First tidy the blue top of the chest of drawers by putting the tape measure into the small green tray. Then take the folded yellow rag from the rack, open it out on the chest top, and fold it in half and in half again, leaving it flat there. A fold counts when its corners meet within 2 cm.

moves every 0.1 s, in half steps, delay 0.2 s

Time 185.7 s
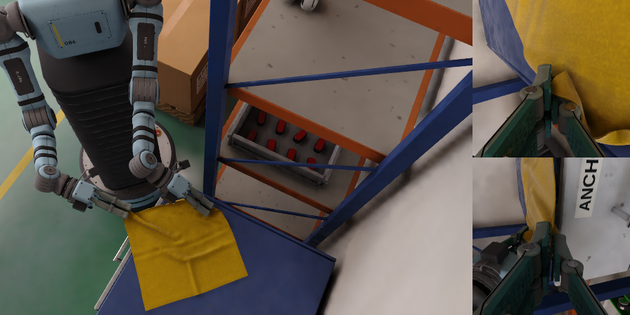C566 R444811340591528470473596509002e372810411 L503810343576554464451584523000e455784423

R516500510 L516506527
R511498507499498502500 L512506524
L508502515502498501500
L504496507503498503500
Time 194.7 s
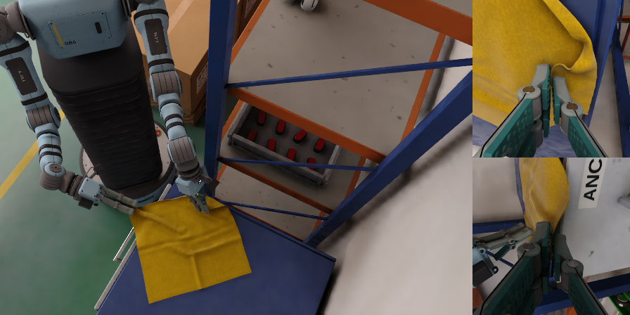C566 R447811342592529472473596509002e374810412 L501809343526589463551520584001e471771421

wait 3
R498500501 L499494502498496499500
R496500501 L499488502496492501500
R494500500 L501480504494484500500
R493498502 L500478508491478502500
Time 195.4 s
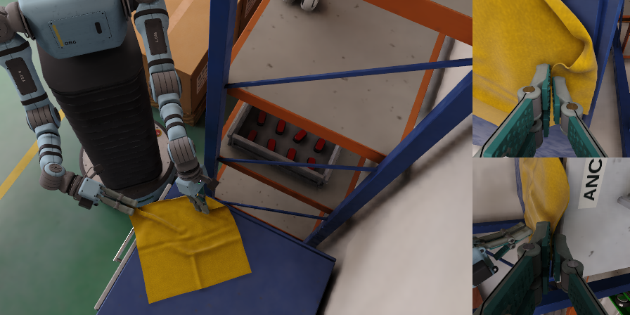C566 R447811342592529472472596509002e374810413 L501808343526589462549521584001e471772421

R493498502502498501500 L501476513485468502500
R493500502 L502478517481458503500
R494500500 L506482524478448504500
R494500500499500502500 L509484529478444504500
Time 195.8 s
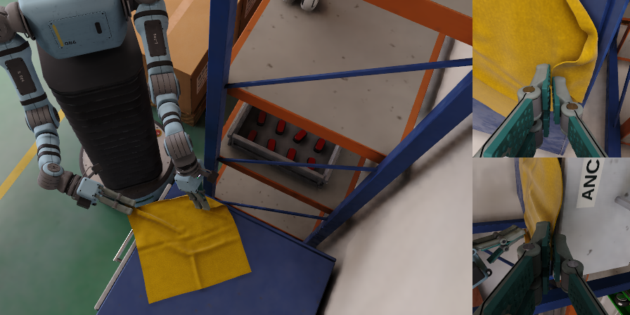C566 R446811342592529473472596509002e373810412 L501803345532586460533530590001e469777422

R494500500 L510488532476444504500
R495500503 L510492534476444504500
R495500503 L510500534476440506500
L510508532474438505500
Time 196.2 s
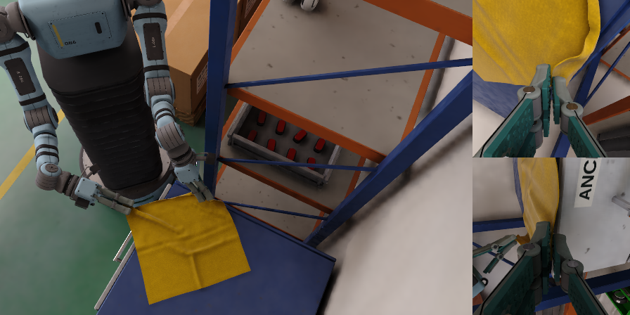C566 R445811342592530473471595509002e372810412 L503800351544580460497546589001e464785425

R496498499 L513516530474436503500
L511522528474436503500
R498500499499498502500 L510524525476438504500
R499500502 L506524522479444503500
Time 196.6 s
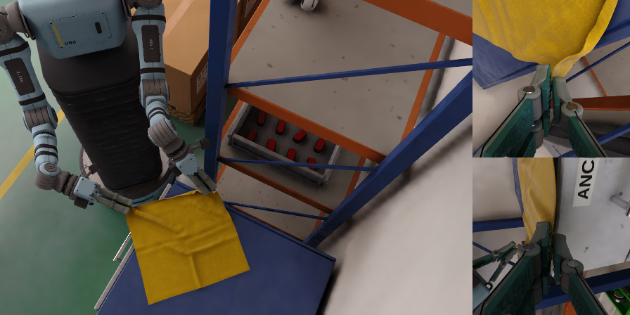C566 R444811342592530473471595509002e372811412 L505801356555576465465559573001e461789426

L505526518483456502500
L505526514487470501500
L503522511492480500500
L502514507496488501500
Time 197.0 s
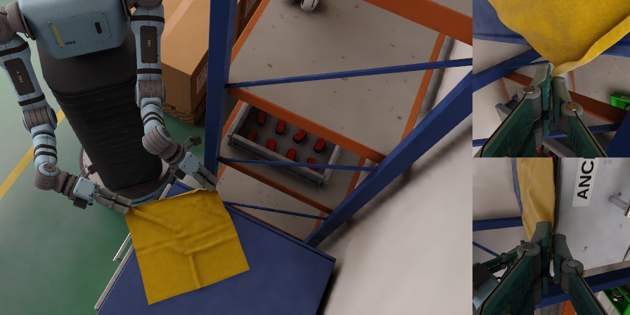C566 R444811342591531474471595509002e372810412 L506807361565572478439568541001e457792427

L501508502498494501500
hold
hold
hold
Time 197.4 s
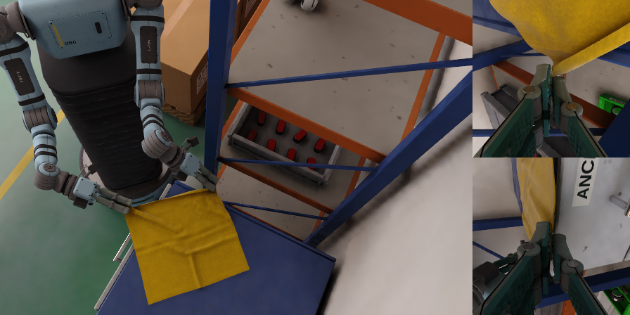C566 R444811342591531474471595509002e372810412 L507810362567572481436569534001e457792428

R500490500 L500490500499498498500
R501480498 L502478501499496496500
R501464496501500498500 L502462499496498493500
R502454494 L505450497494498490500
R502446492 L507442498493498488500
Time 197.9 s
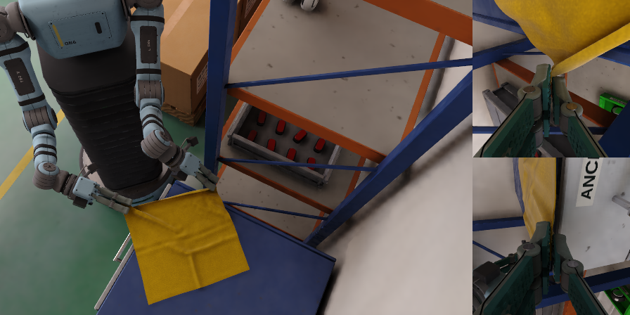C566 R444808342591531474471595509002e372809411 L507807362568570481437570533001e457791427

R505444491499502498500 L509442498493500488500
R505444491 L509442496491500487500
R505442491499502498500 L510440494491498487500
R505438489499502498500 L510438494492498485500
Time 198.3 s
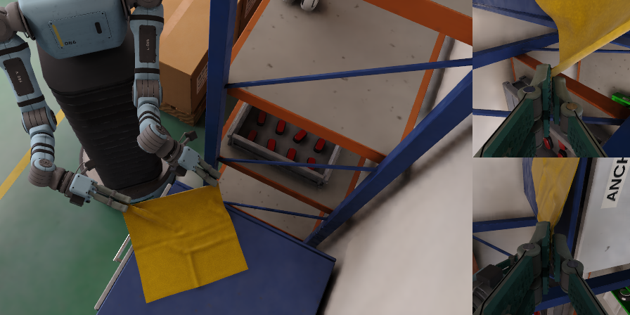C566 R445797340592529473472596509002e374805407 L508795362574564478442576529001e456788425

R506438487499504498500 L510438494492498485500
R508436486499506496500 L512434493490496485500
R510432484497508495500 L513432491490494485500
R511430482497508495500 L515432490490494485500
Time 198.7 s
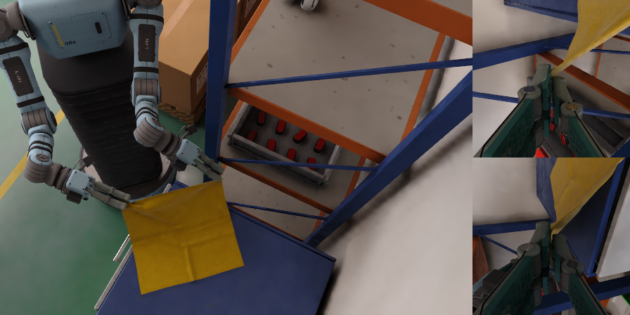C566 R446787338592528472473596509002e376801403 L510784360579556475449582524001e455785424

R512430480497510495500 L516430488490494485500
R511434482497510495500 L516434488490494485500
R511436482497510495500 L513436489490494485500
R509440484497508495500 L513440489492496485500
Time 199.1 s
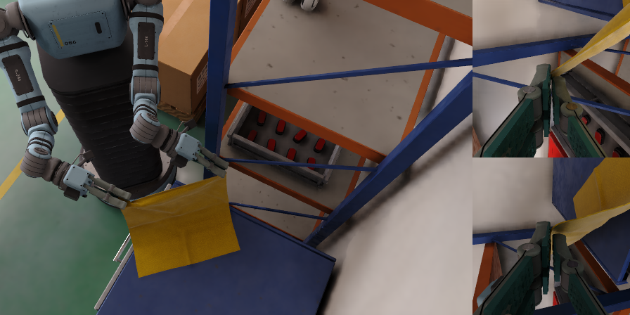C566 R449773335591525467477597509002e379794399 L512770358585547475456588516001e456778421

R506444485497508495500 L511444491493496486500
R506448485497510495500 L511448491495498486500
R504450485497510495500 L511450491495500486500
R504452486497510495500 L511454491495500486500
